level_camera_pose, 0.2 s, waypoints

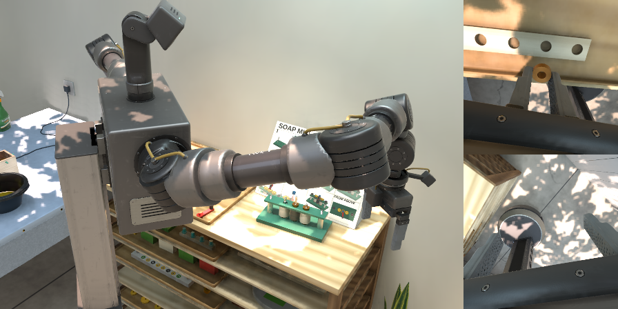R 353 656 868, 0 100 0, 30 0 -95, 110. L -331 956 1587, -1 100 -1, 74 0 -67, 23. Base. Camera 1029, 1 47 88, 100 -2 0
R588664467500600500530500405110 L417739647499600499574500433023 B500500500

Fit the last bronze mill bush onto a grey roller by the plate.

L430734643498600498564500424013
